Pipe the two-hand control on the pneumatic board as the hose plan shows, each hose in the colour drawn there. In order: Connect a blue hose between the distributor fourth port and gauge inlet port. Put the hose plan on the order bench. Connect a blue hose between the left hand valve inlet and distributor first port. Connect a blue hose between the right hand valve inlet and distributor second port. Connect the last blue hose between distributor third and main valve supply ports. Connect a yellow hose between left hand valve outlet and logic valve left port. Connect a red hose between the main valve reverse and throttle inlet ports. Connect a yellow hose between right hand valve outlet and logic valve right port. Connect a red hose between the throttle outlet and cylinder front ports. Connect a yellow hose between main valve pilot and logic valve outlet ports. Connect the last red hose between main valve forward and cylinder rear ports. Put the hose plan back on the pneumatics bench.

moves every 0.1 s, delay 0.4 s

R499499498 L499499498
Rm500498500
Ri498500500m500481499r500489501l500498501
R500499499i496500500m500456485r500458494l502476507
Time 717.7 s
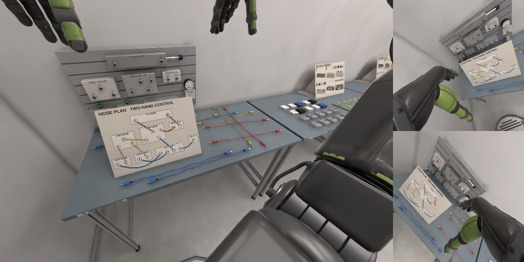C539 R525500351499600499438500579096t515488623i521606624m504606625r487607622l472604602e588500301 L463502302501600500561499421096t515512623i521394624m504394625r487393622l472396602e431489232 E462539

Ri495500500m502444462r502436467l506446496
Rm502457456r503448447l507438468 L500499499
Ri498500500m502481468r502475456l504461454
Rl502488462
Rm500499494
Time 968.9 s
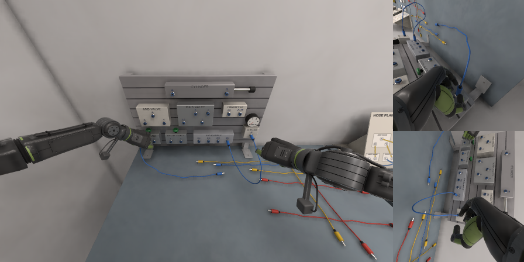C538 R574592331541571557419500559013t517527606i517567608m507543574r490541566l479539559e636555248 L435615374475571566408462505013t517473607i517433608m506456573r490460565l479461558e388553282 E500537

R470514512500515500500 L502484484501501500500
R469515511501516499500 L501485481501501501500
R469515511501516499500e454511552 L500486480e492492488
R469515511500516500500 L500487479501501501500
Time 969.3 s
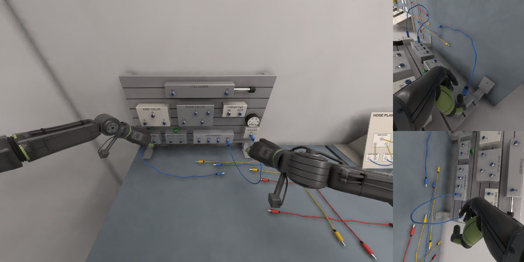C538 R565597335549572549429500571013t517527606i517567608m507543574r490541566l479539559e631557264 L438610372475570566408462505013t517473607i517433608m506457574r490459566l479461560e388551282 E500537

R469515512500516500500 L501487479
R469516512500515500500 L500487479501501501500
R472516512501515500500 L500486480
R478521512501513500500 L500486480501500501500
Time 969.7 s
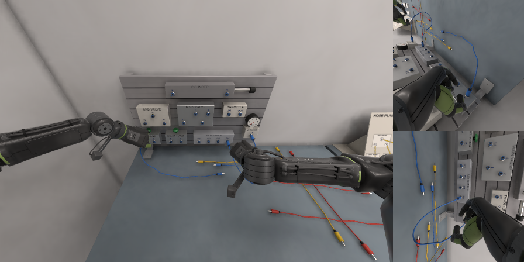C538 R553604339560571536448500585013t517527606i517567608m507543574r490541566l479539559e614562288 L438604364475569567408461506013t517473607i517433608m506457574r490459566l479461560e384548276 E500537

R485527511500510500500e469515510 L500486480501501501500
R491534510500507500500 L501486480501501501500
R495539510501506500500 L501486480501501501500
R497540509501505500500 L501487479501501501500
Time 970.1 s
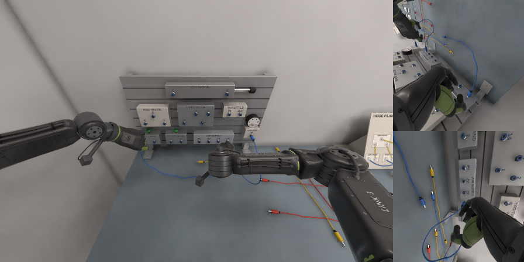C538 R542611344566572523467500594013t517527606i517567608m507543574r490541566l479539559e594569302 L438600357475568569409460506013t517473607i517433608m506457574r490459566l479461560e381547269 E500537

R497539509500504500500 L500487479501500501500
R498537506500503501500e488517498 L500487481501500501500
R500533502 L501489483501501501500
R501525499 L502491487
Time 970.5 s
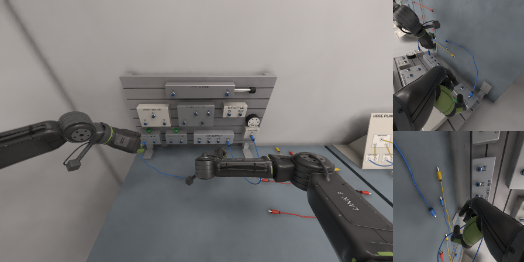C538 R537627349569571514480500598013t517527606i517567608m507543574r490541566l479539559e583577304 L438594347475566570409458507013t517473607i517433608m506457574r490459566l479461560e378547263 E500537

R502516498 L501494491
R501508499 L501497495
L501498498
hold
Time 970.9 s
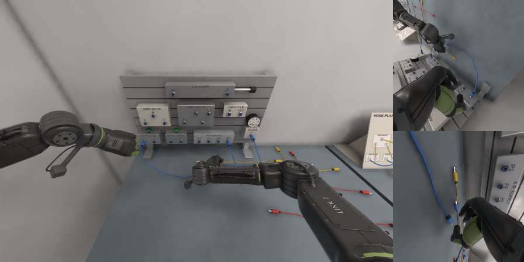C538 R536642351569571511484500599013t517527606i517567608m507543574r490541566l479539559e578584303 L438588340475565572410457507013t517473607i517433608m506457574r490459566l479461560e375547257 E500537

hold
hold
hold
R502499499 L502498499
